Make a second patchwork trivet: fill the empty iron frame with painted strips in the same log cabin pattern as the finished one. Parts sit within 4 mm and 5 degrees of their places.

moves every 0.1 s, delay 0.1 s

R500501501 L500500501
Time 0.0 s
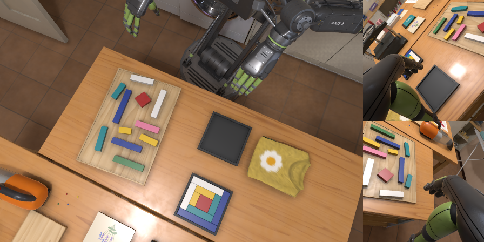C575 R468691394500600500430500428096t515488623i521606624m504606625r487607622l472604602e441673466 L552682339500600500569500572096t515512623i521394624m504394625r487393622l472396602e642654369

B502503503
B508511510
B515521520
R501501496 L501503496 B522531530
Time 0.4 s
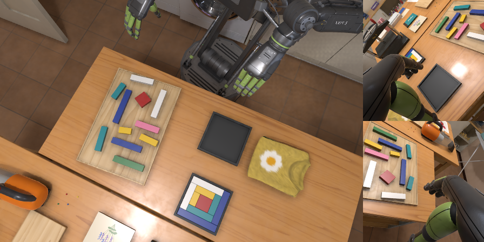C575 R471691386500600500433500426096t515488623i521606624m504606625r487607622l472604602e442673457 L556682335500600500567500574096t515512623i521394624m504394625r487393622l472396602e646654366

B528540538
B532546544
B535550548
B535552549
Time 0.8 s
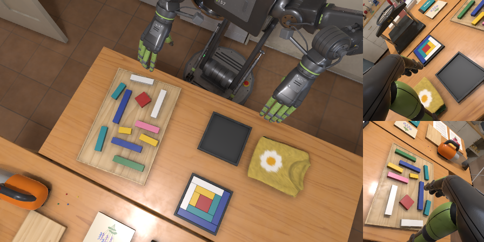C575 R487691351500600500443500418096t515488623i521606624m504606625r487607622l472604602e449673419 L579682311500600500557500582096t515512623i521394624m504394625r487393622l472396602e663654355

B534551548
B532547545
B529541540
B524534533
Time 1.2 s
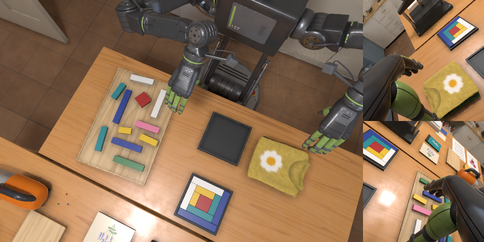C575 R509691318500600501455500411096t515488623i521606624m504606625r487607622l472604602e462673380 L606683290500600500545500589096t515512623i521394624m504394625r487393622l472396602e683654346

B518525524
B510514514
hold
hold
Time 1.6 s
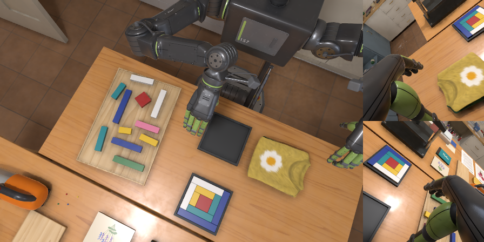C575 R518691307500600501459500409096t515488623i521606624m504606625r487607622l472604602e468673367 L616683284500600500541500591096t515512623i521394624m504394625r487393622l472396602e690654343

hold
hold
hold
hold
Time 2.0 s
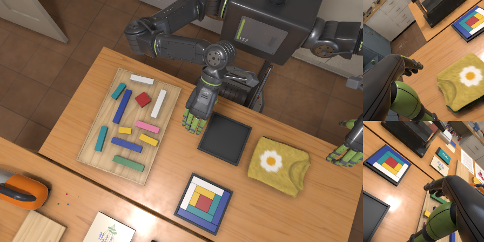C575 R518691307500600500459500409096t515488623i521606624m504606625r487607622l472604602e468673367 L615682284500600500541500591096t515512623i521394624m504394625r487393622l472396602e690654343

hold
hold
hold
Ri501500500m501500500r500484501l500495502
Ri502500500r500456492l502471507
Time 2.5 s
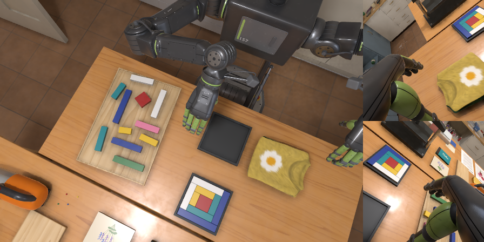C575 R518691307500600500459500409096t515488623i521606624m504606625r487606622l472604602e468673367 L615682285500600500541500591096t515512623i521394624m504394625r487393622l472396602e690654343

Ri502500500m502500500r502439465l506443491
Rr503454448l507443463
Rl504469455
Rl501493468
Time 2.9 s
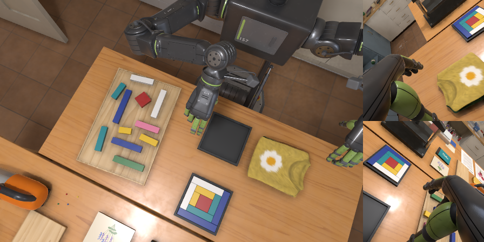C575 R518691307500600500459500409096t515488623i523606624m506606625r490540579l479539581e468673367 L615682285500600500541500591096t515512623i521394624m504394625r487393622l472396602e690654343

Rl500500490
Rr500501496l501500496
R500501501r500501496
R501502501501499499500
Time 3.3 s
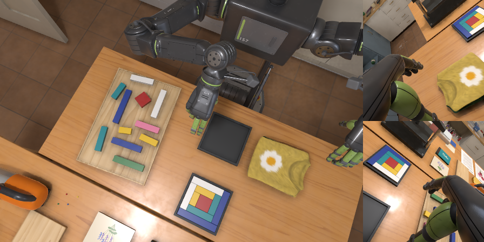C575 R518691307500600500459500409096t515488623i523606624m506606625r490540568l479539561e468673367 L615682285500600500541500591096t515512623i521394624m504394625r487393622l472396602e690654343

R503503502501499498500
R505505503502498496500e499500502
R507507503503497494500
R509507504504497493500e498500502
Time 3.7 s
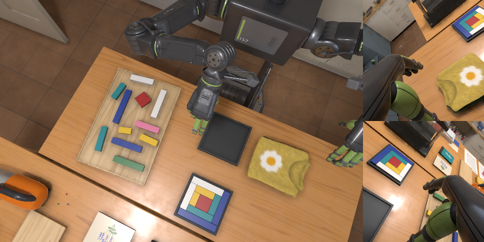C575 R520693308504600503461504408096t515488623i523606624m506606625r490540566l479539560e467674367 L615682285500600500541500591096t515512623i521394624m504394625r487393622l472396602e690654343

R512508505505497491500e497499503
R513509507505497490500e497500504
R515509508506496488500e496502504
R517507509507496486500e496502504
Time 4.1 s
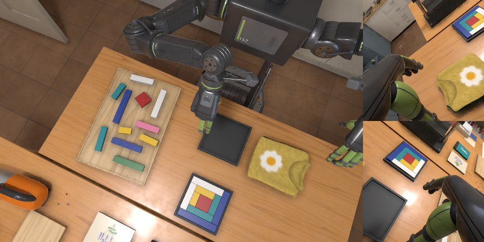C575 R527696311520597513469518407096t515488623i523606624m506606625r490540566l479539560e466674369 L615682285500600500541500591096t515512623i521394624m504394625r487393622l472396602e690654343

R519507510508496484500e496502504
R521506512509497482500e495503505
R523503513509498480500e495502506
R524500514510499479500e495503506
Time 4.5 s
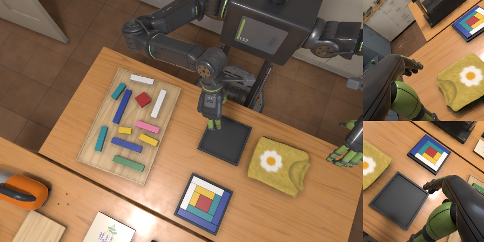C575 R536698316540588525479535409096t515488623i523606624m506606625r490540566l479539560e464675371 L615682285500600500541500591096t515512623i521394624m504394625r487393622l472396602e690654343

R524495514511499477500e495503506
R524490513512501475500e494503507
R523486511513503473500e494503508
R522480509514504471500e494504508
